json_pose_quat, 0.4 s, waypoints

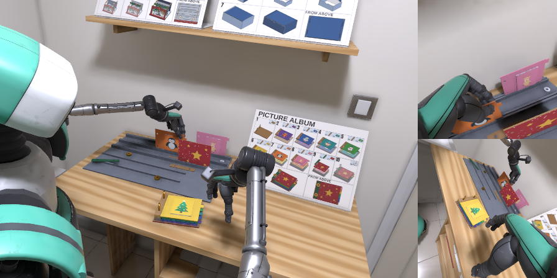R 482 20 167, -1 -2 -100, 6 100 -2, 86, tips 15 -4 124, 24 97 126, 6 97 125, -10 41 66, -21 39 60. L 578 548 112, 33 -15 -93, -67 -74 -12, 0, tips 15 -40 124, 24 -52 126, 6 -53 125, -10 -40 65, -21 -39 59. Base. Camera 147 -502 679, 42 78 -45, 89 -44 8
{"right": {"position": [0.482, 0.020, 0.167], "rotation": [0.004, -0.029, -1.000, 0.009], "gripper": 0.086, "thumb": [0.015, -0.004, 0.124], "index": [0.024, 0.097, 0.126], "middle": [0.006, 0.097, 0.125], "ring": [-0.010, 0.041, 0.066], "little": [-0.021, 0.039, 0.060]}, "left": {"position": [0.578, 0.548, 0.112], "rotation": [0.008, 0.914, -0.363, 0.183], "gripper": 0.000, "thumb": [0.015, -0.040, 0.124], "index": [0.024, -0.052, 0.126], "middle": [0.006, -0.053, 0.125], "ring": [-0.010, -0.040, 0.065], "little": [-0.021, -0.039, 0.059]}, "base": [0.000, 0.000, 0.000]}

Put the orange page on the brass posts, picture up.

{"right": {"position": [0.481, 0.019, 0.168], "gripper": 0.085, "thumb": [0.016, -0.004, 0.124], "middle": [0.006, 0.098, 0.125], "ring": [-0.010, 0.041, 0.065]}, "left": {"position": [0.577, 0.547, 0.145], "rotation": [0.007, 0.914, -0.363, 0.184], "thumb": [0.017, -0.056, 0.118], "index": [0.021, -0.043, 0.122], "middle": [0.006, -0.044, 0.121], "ring": [-0.010, -0.040, 0.060], "little": [-0.020, -0.039, 0.054]}}
